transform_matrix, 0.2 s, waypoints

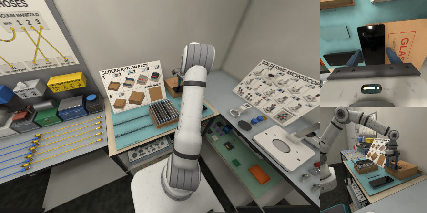R 579 -315 98, 1 0 -100, 100 0 1, 77. Base. Head -23 46. Camera -2 119 612, 64 -27 -72, -39 -92 0
matrix: -0.002 1.000 0.008 0.579 1.000 0.002 -0.003 -0.315 -0.003 0.008 -1.000 0.098; gripper: 0.077
base: 0.000 0.000 0.000
head: -0.399 0.809

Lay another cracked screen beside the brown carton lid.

matrix: -0.002 0.997 0.082 0.576 1.000 0.002 -0.006 -0.315 -0.006 0.082 -0.997 0.104
